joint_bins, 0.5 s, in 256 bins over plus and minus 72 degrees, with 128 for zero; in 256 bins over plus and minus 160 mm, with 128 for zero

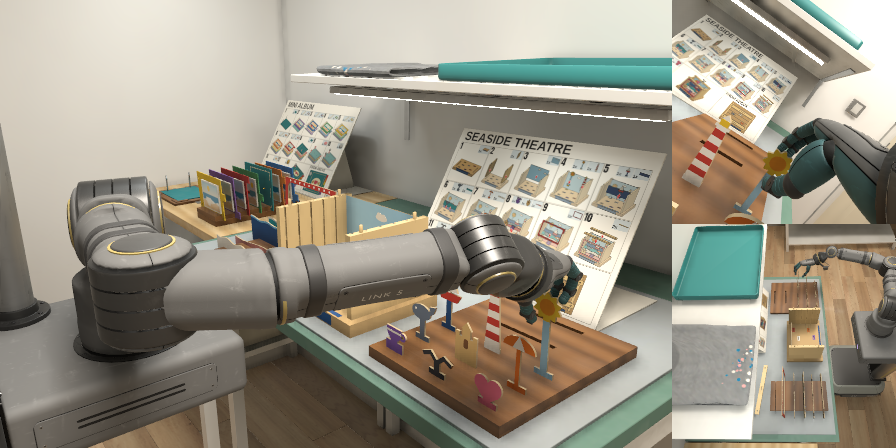R joints 108 89 90 91 -50 36 -29, 476 -336 128, 42 22 -88, 91 -9 41, 36, tips 13 15 105, 17 63 105, 3 63 105. Torso joints 520. Base. Camera -119 -738 445, 55 79 -29, 82 -58 -2

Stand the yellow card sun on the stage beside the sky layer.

128 128 128 128 128 128 128 0 131 151 125 128 120 128 128 121 128 128 128 128 128
